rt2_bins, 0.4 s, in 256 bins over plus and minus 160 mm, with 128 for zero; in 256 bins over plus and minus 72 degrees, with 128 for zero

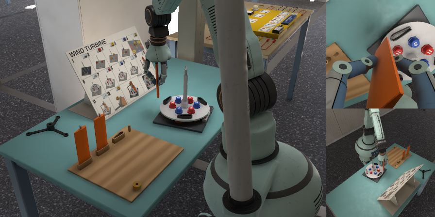R 360 -200 161, 0 0 -100, -89 -46 0, 9, tips 0 -14 147, 10 6 144, -10 7 145. Base. Camera -242 794 713, 44 -75 -50, -86 -50 0

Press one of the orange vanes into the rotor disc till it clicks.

0 122 108 121 128 128 101 255 128 128 128 128 128 128 128 128 128 128 128 128
